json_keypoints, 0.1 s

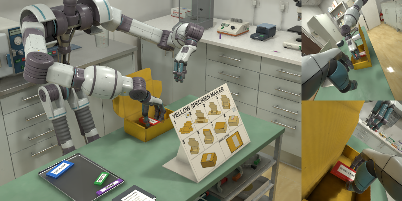R 681 -5 932, 0 0 -100, 1 100 0, 45, tips 21 24 153, 30 89 154, 6 89 155. L 652 247 1083, 3 -8 -100, -32 94 -9, 44, tips 21 -26 153, 30 -90 155, 6 -90 154. Base. Camera 1962 -1329 1905, -63 65 -42, 72 69 -2
{"right": {"points": [681.3, -5.5, 1052.1, 680.3, -37.6, 932.0, 681.0, 27.3, 932.2], "thumb": [21.2, 24.0, 153.1], "index": [30.3, 89.2, 154.3], "middle": [6.3, 89.4, 154.6]}, "left": {"points": [649.1, 256.4, 1202.6, 641.7, 276.6, 1080.3, 662.5, 216.4, 1085.8], "thumb": [20.8, -26.1, 152.7], "index": [30.1, -90.4, 154.5], "middle": [5.7, -90.4, 154.2]}, "base": [0.0, 0.0, 0.000]}

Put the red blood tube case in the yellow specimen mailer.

{"right": {"points": [680.9, -5.6, 1034.1, 680.4, -30.1, 914.0, 681.0, 19.9, 914.2], "thumb": [21.7, 38.8, 150.3], "index": [30.0, 80.8, 153.5], "middle": [5.6, 83.6, 152.7]}, "left": {"points": [648.8, 256.1, 1202.9, 641.5, 276.4, 1080.6, 662.2, 216.1, 1086.1], "thumb": [20.9, -25.8, 152.7], "index": [30.0, -90.2, 154.5], "middle": [5.7, -90.5, 154.2]}, "base": [0.1, 0.0, 0.000]}
